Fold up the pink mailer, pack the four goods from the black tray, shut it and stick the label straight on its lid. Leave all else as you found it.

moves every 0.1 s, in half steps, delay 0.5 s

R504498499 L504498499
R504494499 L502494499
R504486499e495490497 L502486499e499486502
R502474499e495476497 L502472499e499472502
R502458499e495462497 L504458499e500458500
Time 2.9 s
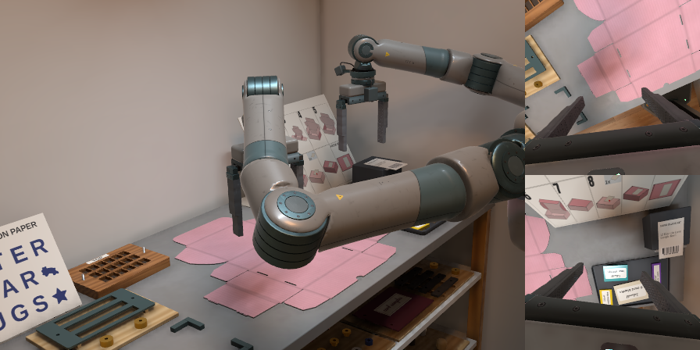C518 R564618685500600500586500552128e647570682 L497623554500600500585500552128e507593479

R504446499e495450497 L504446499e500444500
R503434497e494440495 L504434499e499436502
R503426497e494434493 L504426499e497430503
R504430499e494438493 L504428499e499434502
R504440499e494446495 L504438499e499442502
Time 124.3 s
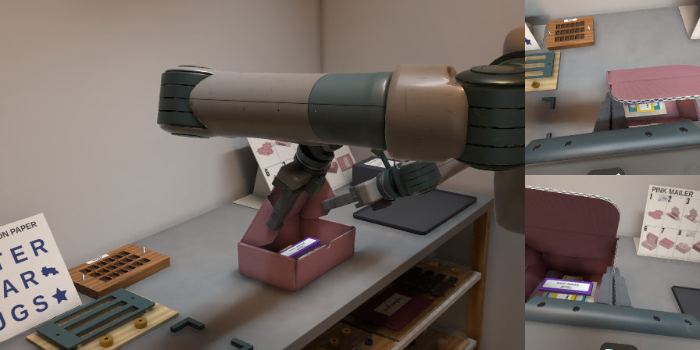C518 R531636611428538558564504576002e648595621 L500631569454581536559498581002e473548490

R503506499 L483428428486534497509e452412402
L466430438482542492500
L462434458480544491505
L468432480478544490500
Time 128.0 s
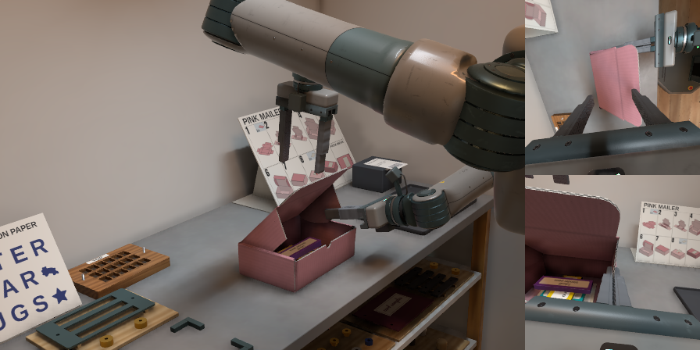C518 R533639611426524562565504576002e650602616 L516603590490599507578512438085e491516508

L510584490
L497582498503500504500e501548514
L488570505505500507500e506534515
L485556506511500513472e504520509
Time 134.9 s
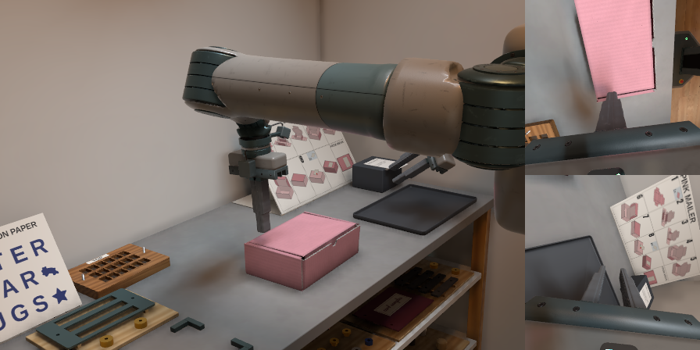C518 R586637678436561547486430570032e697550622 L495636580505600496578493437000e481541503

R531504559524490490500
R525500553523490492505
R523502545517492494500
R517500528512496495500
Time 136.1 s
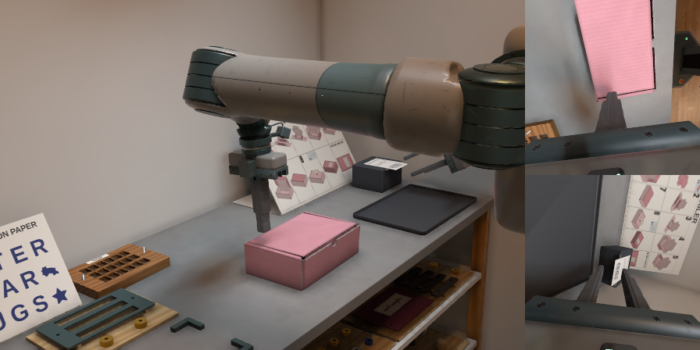C518 R603641709434549557463413532040e700564619 L495636580505600496578493437000e481541502

R494500515510500510500
R494500515509500512500
R494500515509500512500
R487500520514500517500
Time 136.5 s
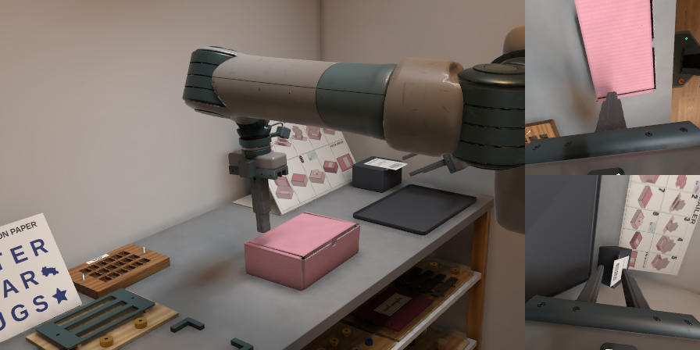C518 R601642710432547557464412530040e700570618 L495636580505600496578493437000e481541502

R482500524518502521500
R481504522515502518500 L499498497
R486502517
hold
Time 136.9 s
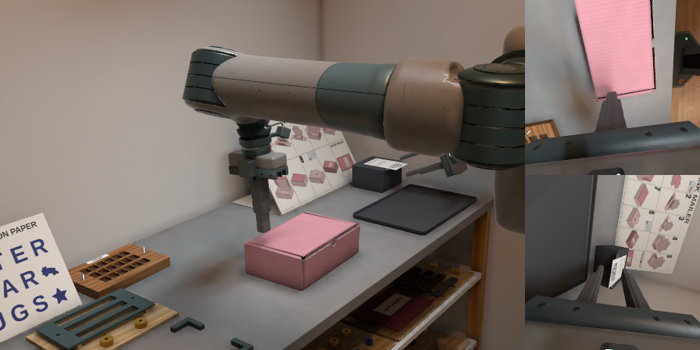C518 R600642713429540559470408525040e699583613 L495636580505600496578493437000e481541502

R494494503
hold
R499496497502500501494
hold
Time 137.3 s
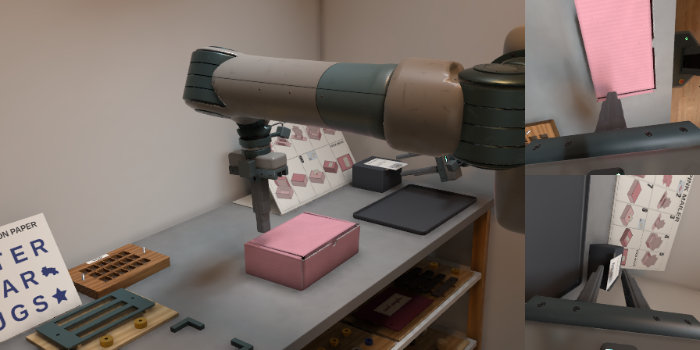C518 R597643717426528561479404518040e692601607 L495636580505600496578493437000e481541502

hold
hold
hold
R499496497500500500466
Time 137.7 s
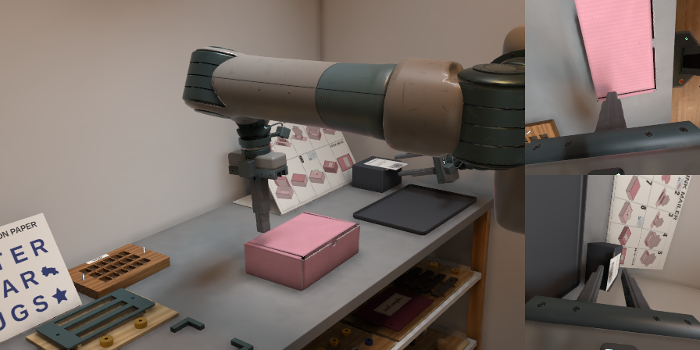C518 R596643718426527562480404517040e691602607 L495636580505600496578493437000e481541503

hold
hold
hold
R502496497
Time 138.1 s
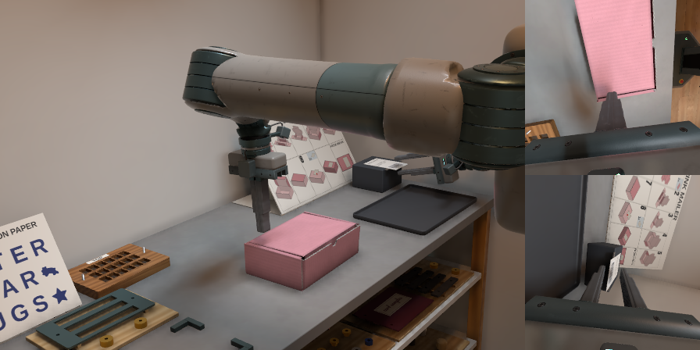C518 R596643718426526562480403517034e691602606 L494636580505600496578493437000e481541503

R501484498
R499468497
R498444499
R497428494
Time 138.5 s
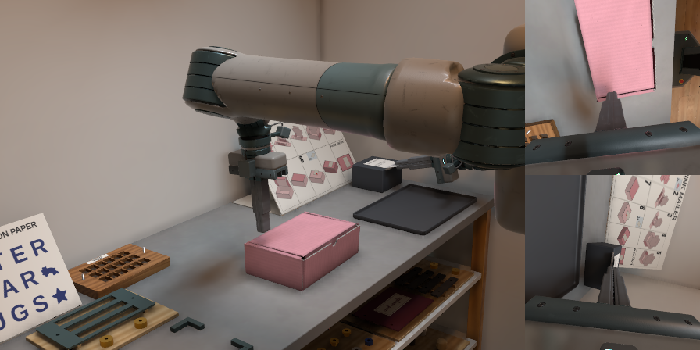C518 R596643718426526562480403517000e690603606 L494636580505600496578493437000e481541503

R493420476497500496500
R488422459496500495500
R485428441495498493500
R468446418494498494500e529378530
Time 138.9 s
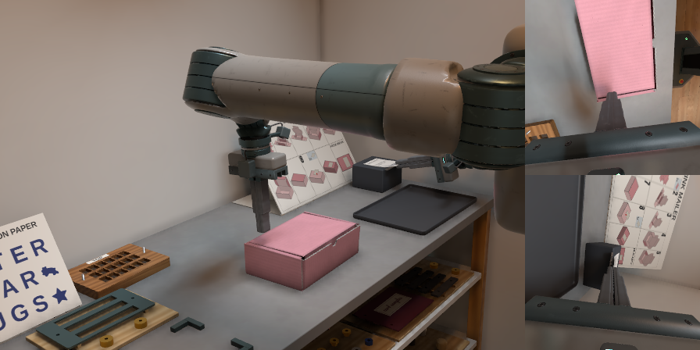C518 R596640718426526562480403517000e693599608 L495636580505600496578493437000e481541503

R454462399494498494500e514406524
R439484384e503444515
R435496379
R431502377497498496500
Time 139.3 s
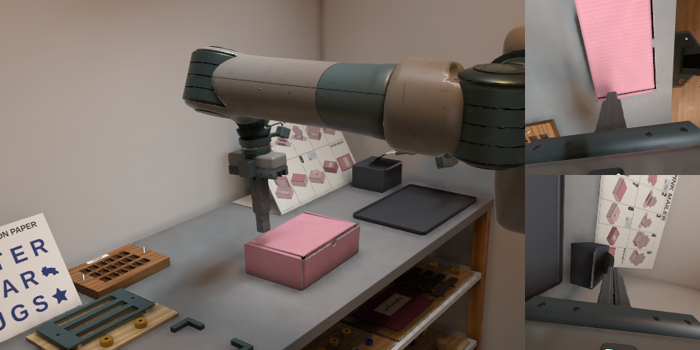C518 R594628715427528562479404518000e700580614 L494636580505600496578493437000e481541502

R429500376
R429500373
R427500372498498499500
R427498372498496499500
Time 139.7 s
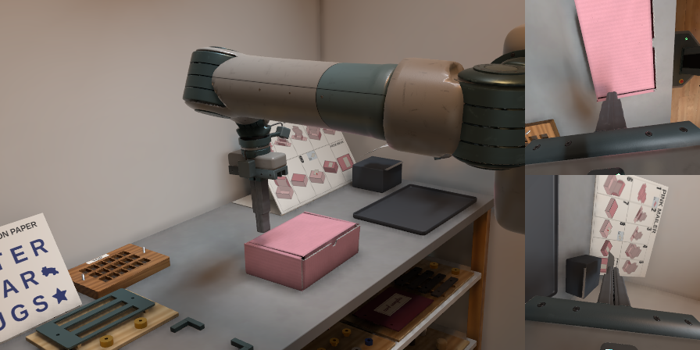C518 R586622699427531561476405520000e702567617 L494636580505600496578493437000e481541503

R427496372e454534513
R425494371e444538515
R426492370499498497500
R423494370
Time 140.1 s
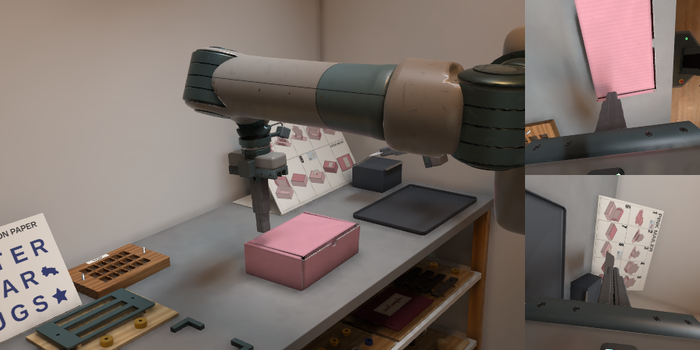C518 R575623679427533560475406521000e700569618 L495636580505600496578493437000e481541503

R422496369
R423500370498498499500
R424500373e401570502
R425500376498498499500e392570497
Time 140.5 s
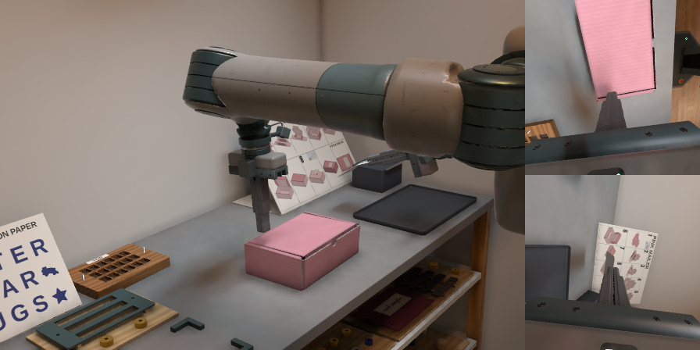C518 R563623658427534559474406521000e692575620 L495636580505600496578493437000e481541503

R423500379e383570492
R425500380e380570486
R429502380499498497500
R432508380
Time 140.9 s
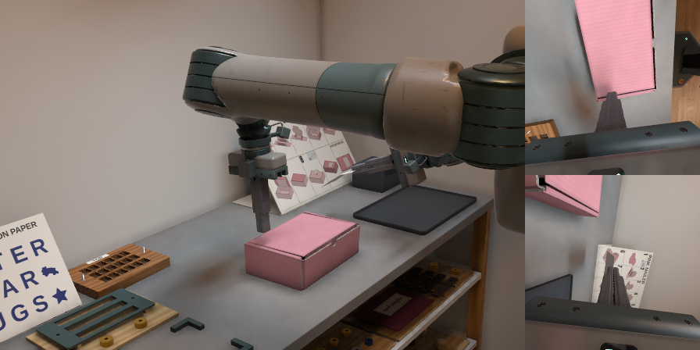C518 R550622637427535558472406522000e678586621 L494636580505600496578493437000e481541503

R434512381
R429516380
R435514391498500499500e386556450
R453508424e419534464
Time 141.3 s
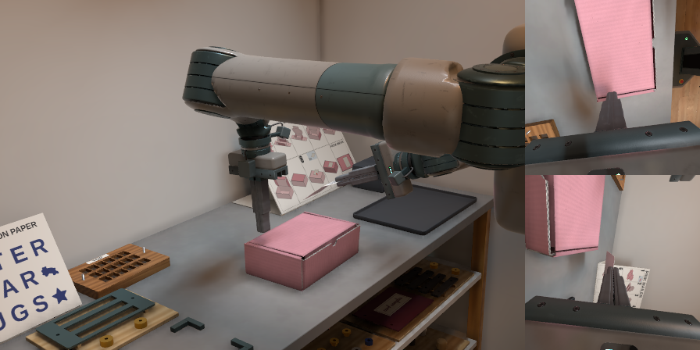C518 R537623618426536557472407522000e659597619 L494636580505600496578493437000e481541503

hold
R493500487
R500498496500498500500
hold
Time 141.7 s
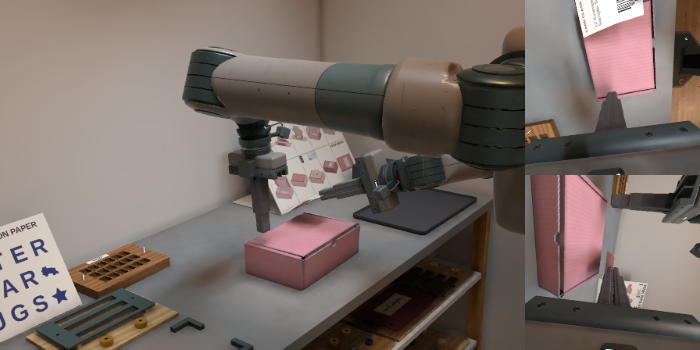C518 R526625599426537557471407523000e639609611 L494636580505600496578493437000e481541503

hold
R498506495
R498514492
R499524490
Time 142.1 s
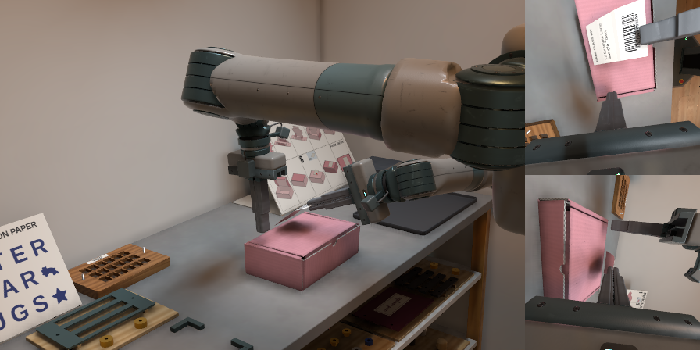C518 R522626592427538557470407523000e634611609 L494636580505600496578493437000e481541503

R501528494 L503498502
R507530492503500504500 L519504524498498499500
R513532489505500507500 L536508550497496496500
R518536485509500509500 L554514567496496495500
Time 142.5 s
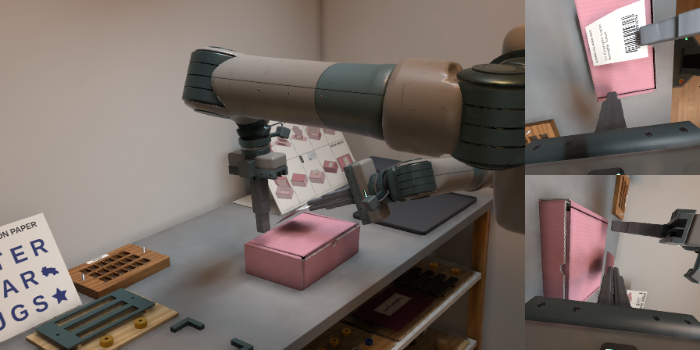C518 R521627592426538556470407523000e634611609 L494636580505600496578493437000e481541503

R519538483509500512500 L562516573496496495500
R516536484511500513500 L571520583496498495500e594548591
R511532488511500513500e520522481 L571522590497498494500e616552599
R508520490508500511500 L555528570497500494500
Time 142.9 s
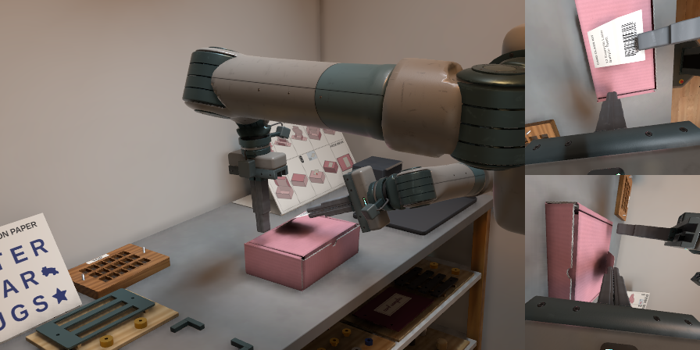C518 R521631590426537556471407522000e636614607 L496637582506600495578492438000e484542506

L533532539
L513536510500500500500
L502534497
L500528496
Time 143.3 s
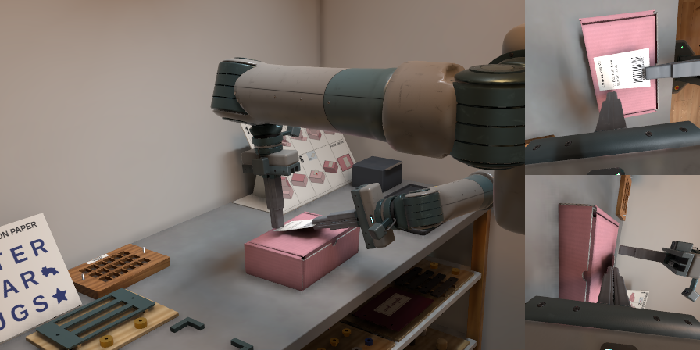C518 R524638588424529558477404518000e641619603 L505640595509599492579488440000e498549520

R500498496500500500514
R505498491500500500509
R510500487
R510500490
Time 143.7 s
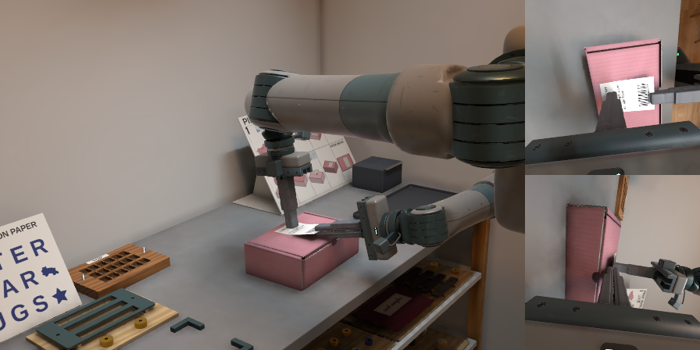C518 R525640588423524559481403515000e642620602 L511644603512599491578485440000e506554526

R505500496
hold
hold
hold
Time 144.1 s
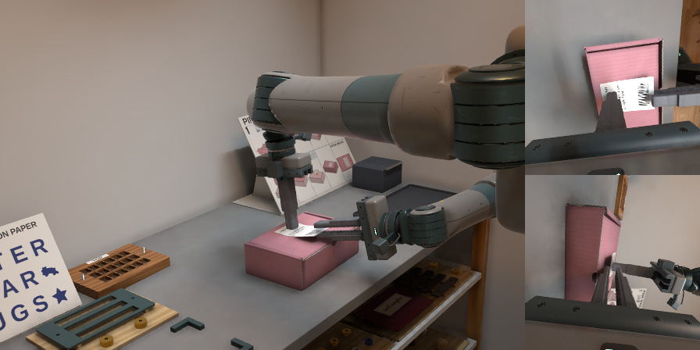C518 R525640587423524559481403515008e642620601 L511644603511599492579486440000e507555526

hold
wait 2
R498502503
hold
hold
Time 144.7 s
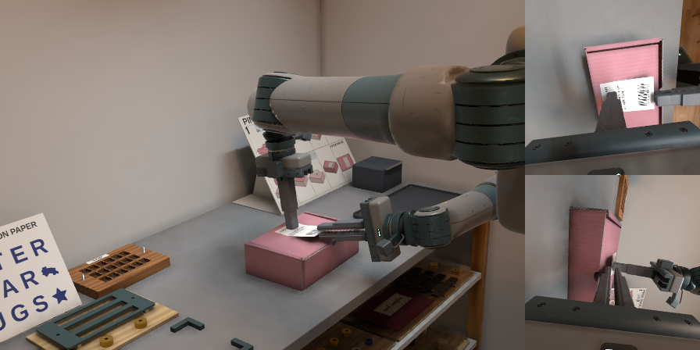C518 R526640586423524559481403515008e642620601 L511644603511599492579486440000e507555527

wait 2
R512498491499500497500
R526496482496500495500
R528488483491500488500
R516480495486500481503
R480480528481500473503e462456539
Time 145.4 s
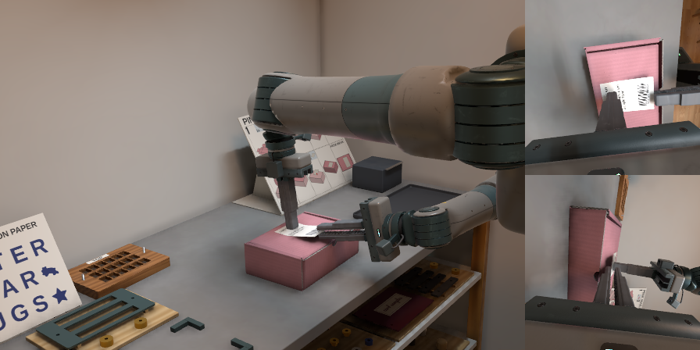C518 R526640587423524559481403515008e642620601 L511644603511599492579486440000e507555527

R447490558476500469489e445440549
R421506580475500468500e432432552
R417522580475500468500
R438528557480500475500
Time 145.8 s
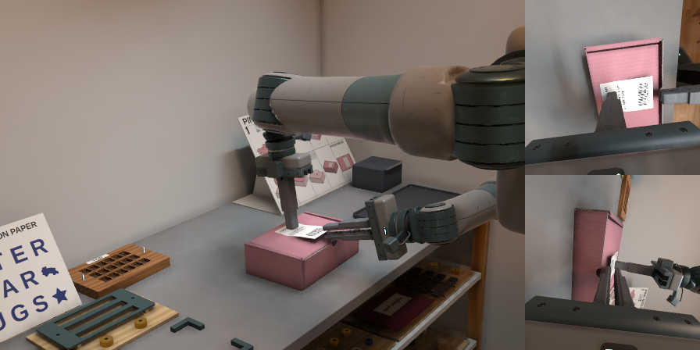C518 R530638585425531558476405519011e643620602 L511644603511599492579486440000e507555527

R467526530
R495522504
R513516493
R530510480
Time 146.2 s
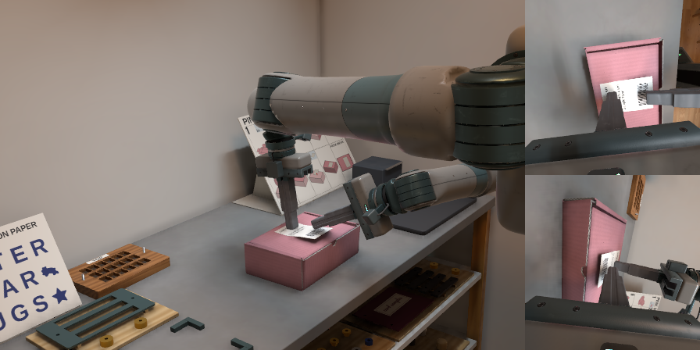C518 R520639595432551553460414531000e634610609 L511644603511599491579486440000e507555527

R545512465
R557512456
R558514454
R541516468 L500520496
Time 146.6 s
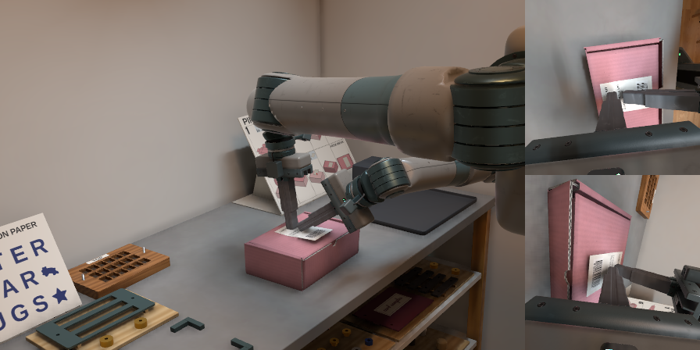C518 R516642599435557550455418535000e631608610 L511644603511599492579486440000e506555526

R521522482 L503516495
R511522492 L515514485
R508522493 L532514475
L552514460e471486479
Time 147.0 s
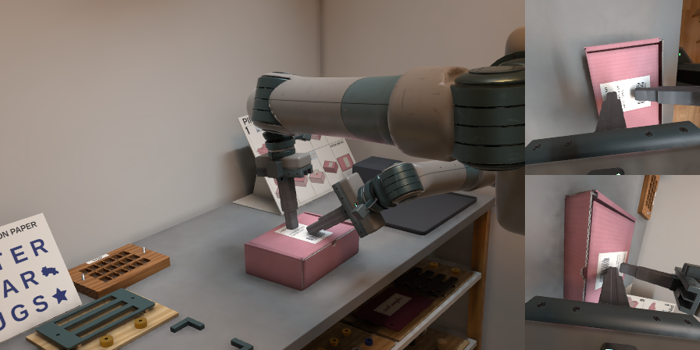C518 R524643593434556550455417534000e636611609 L511644603511599492579486440000e506555526

R510516494 L566508447
R519484499494500490500 L551476437
R527450508491500488514e498458533 L524438433497500496514
R536420529488500484510 L488406427497500496509
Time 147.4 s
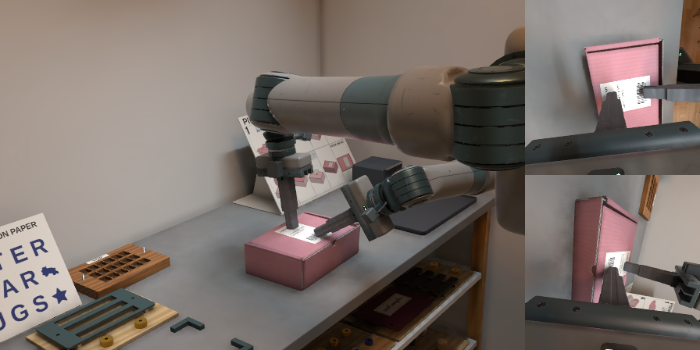C518 R525643592434555551456417534000e637612608 L511644602510599493579488440000e504554525

R542406544486500483527 L471396417499500497513e428422428
R552422563487500482500 L463406402e427428418
R556440579487500482518 L455420392498500499534e429432410
R561456591487500482500 L448436384
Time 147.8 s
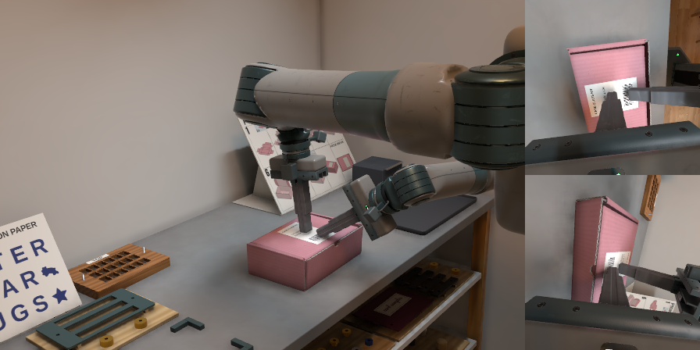C518 R528641592436559549454419536000e637610610 L519642594510599492579487440010e497548520

R558462597486500483518 L444450379498500499540
R557468598486500483500 L443462377498500499526
R551472593486500483517 L446468383498500499532e443476393
R536480566 L462480412e464480425
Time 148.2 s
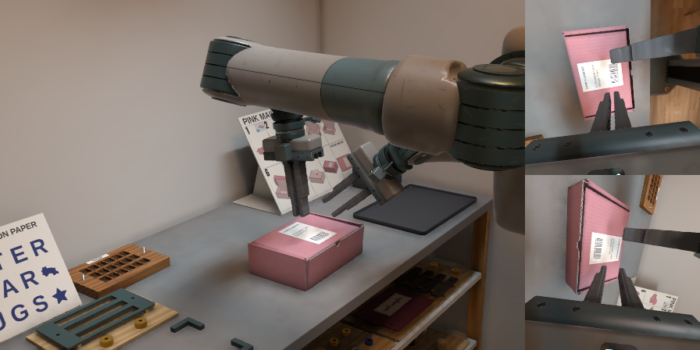C518 R535628602442568545446427541045e642597619 L514626580511599492579487440008e485535507

R519488536 L480488450e483488461
hold
hold
hold
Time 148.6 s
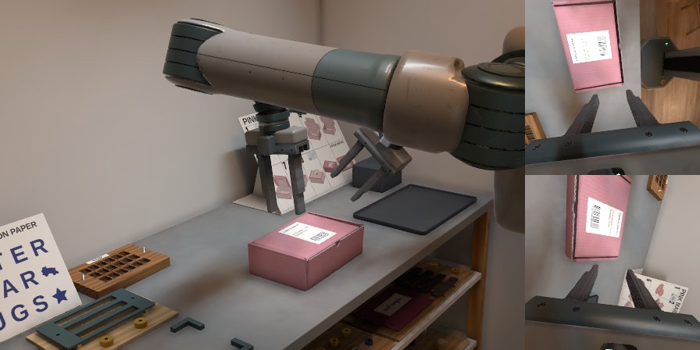C518 R545623618449577539439436547080e656584626 L505619562511599492579487440080e474528488

hold
hold
hold
hold
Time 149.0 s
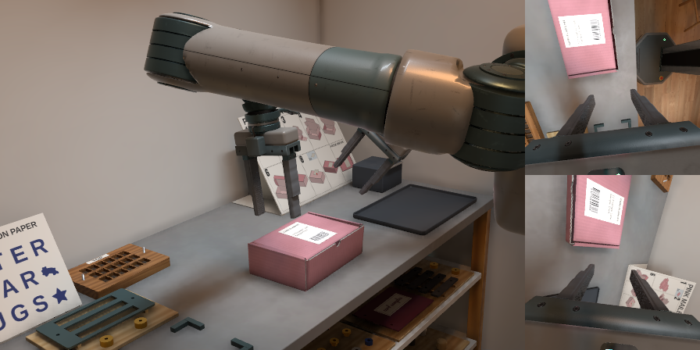C518 R547622623451579537438438548080e659581627 L502618556511599491579486440080e471526483

R500498496
R501498494
hold
hold
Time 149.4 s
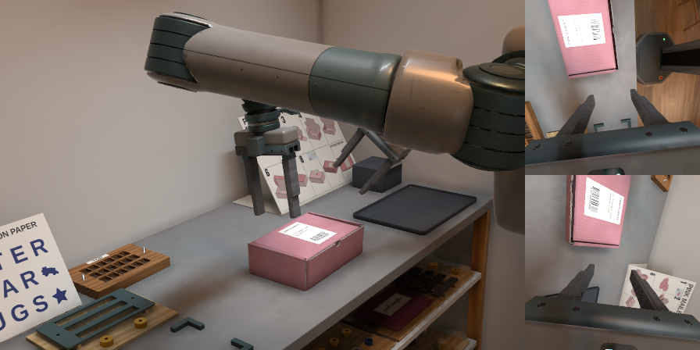C518 R547622623451579537438438548080e659581627 L502618556511599491579486440080e471526483

hold
hold
hold
hold
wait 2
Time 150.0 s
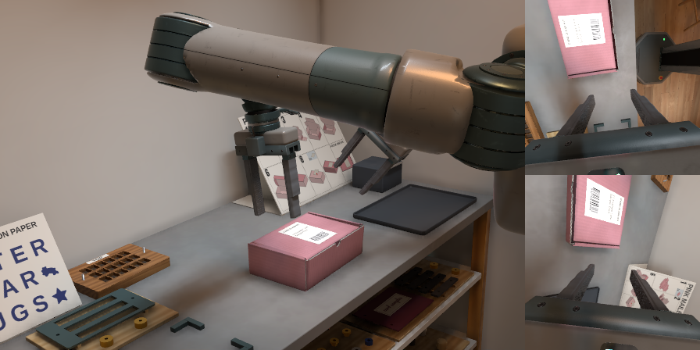C518 R547622622451579537438438548080e659581627 L502618556511599491579486440080e472526483

hold
hold
hold
hold
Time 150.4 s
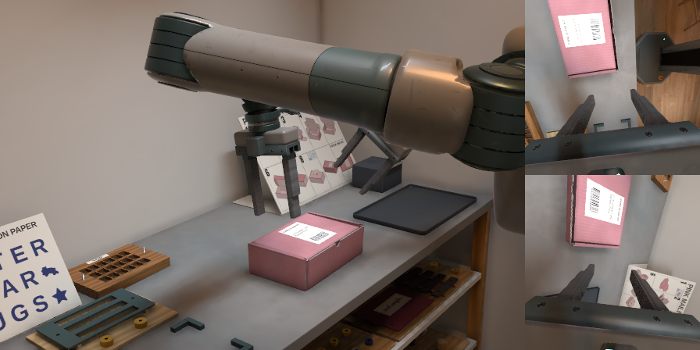C518 R547622622451579537438438548080e659581627 L502618556511599491579486440080e472526483

hold
hold
hold
hold
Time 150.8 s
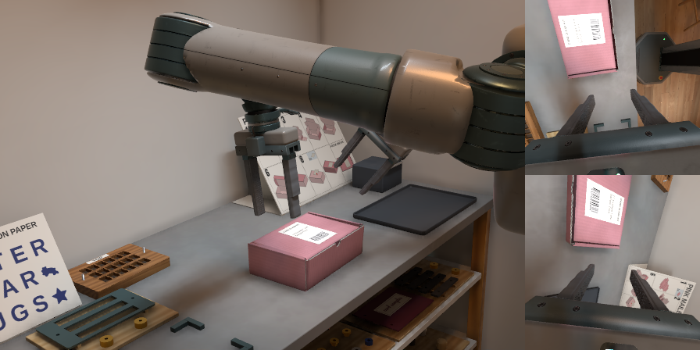C518 R547622622451579537438438548080e659581627 L502618556511599491579486440080e472526483

done
